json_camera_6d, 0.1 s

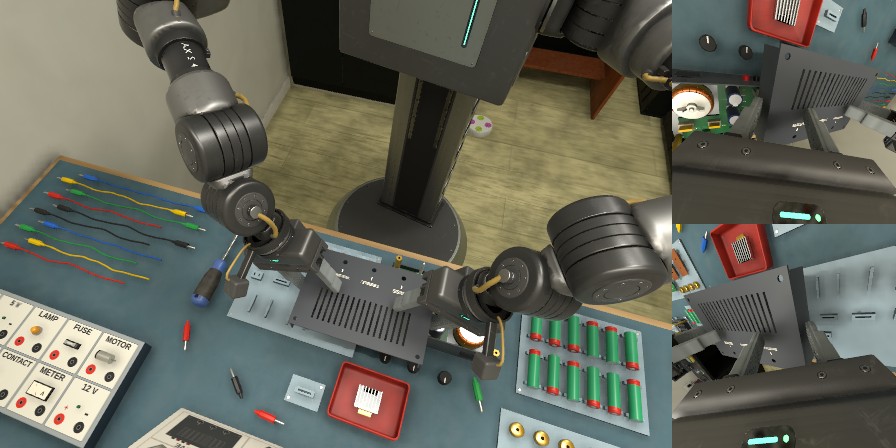R -31 95 628, 45 59 67, -84 2 54, 59. L 128 138 597, -44 35 83, -84 -48 -24, 59. Base. Camera 719, -2 -53 -85
{"right": {"position": [-0.031, 0.095, 0.628], "rotation": [-0.310, 0.806, -0.504, -0.839, 0.017, 0.544], "gripper": 0.059}, "left": {"position": [0.128, 0.138, 0.597], "rotation": [-0.315, 0.805, -0.502, -0.842, -0.481, -0.243], "gripper": 0.059}, "base": [0.000, 0.000, 0.000]}

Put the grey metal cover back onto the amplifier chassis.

{"right": {"position": [0.004, 0.093, 0.625], "rotation": [-0.295, 0.811, -0.506, -0.811, 0.067, 0.582], "gripper": 0.055}, "left": {"position": [0.133, 0.129, 0.599], "rotation": [-0.330, 0.798, -0.503, -0.809, -0.514, -0.284], "gripper": 0.055}, "base": [0.000, 0.000, 0.000]}
